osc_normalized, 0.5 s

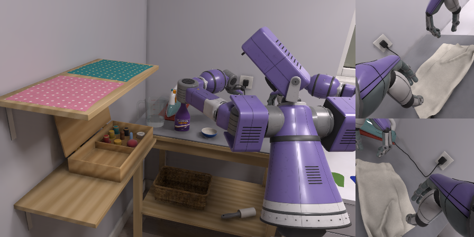R 576 -175 115, 5 2 -100, 94 35 5, 34, tips 15 22 124, 21 71 125, 4 71 125, -12 72 121. L 594 36 111, 4 -4 -100, -75 66 -6, 34, tips 15 -22 124, 21 -71 125, 4 -71 125, -12 -71 122. Base. Camera -860 556 676, 91 -12 -40, -11 -99 6

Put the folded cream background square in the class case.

[0.055, -0.003, 0.006, -0.010, 0.013, 0.116, 0.28, 0.000, 0.000, 0.000, 0.000, 0.000, 0.000, 0.000, 0.000, 0.000, 0.000, 0.000, 0.000, 0.008, -0.030, 0.024, 0.012, 0.017, -0.078, 0.29, 0.000, 0.000, 0.000, 0.000, 0.000, 0.000, 0.000, 0.000, 0.000, 0.000, 0.000, 0.000, 0.000, 0.000, 0.000]
